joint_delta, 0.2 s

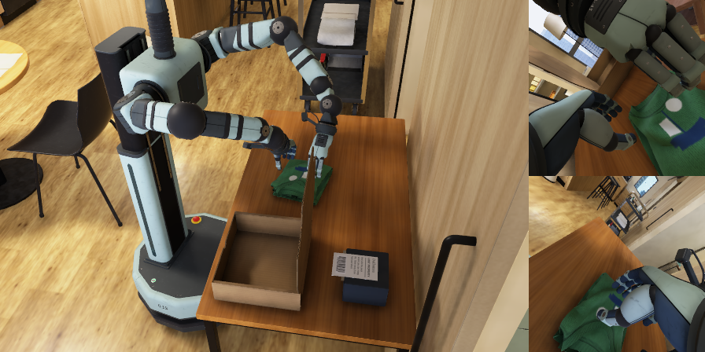R joints 117 29 49 107 15 -21 -91, 443 -21 899, -1 7 -100, 1 100 7, 42, tips 12 12 105, 17 66 105, 3 67 105, -11 67 102. L joints 112 7 36 73 -5 -39 -79, 551 -21 895, 0 -5 -100, -1 100 -5, 42, tips 12 -12 104, 18 -66 105, 3 -67 105, -10 -67 102. Torso joints 693. Base. Camera 882 -1146 1869, -31 69 -65, 92 38 -4

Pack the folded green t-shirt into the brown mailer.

R500430521473523513545500t500500500i500500501m500500500r500500500 L499553499524498488462500t500500500i500500500m500500499r500499500 T499 B500500500
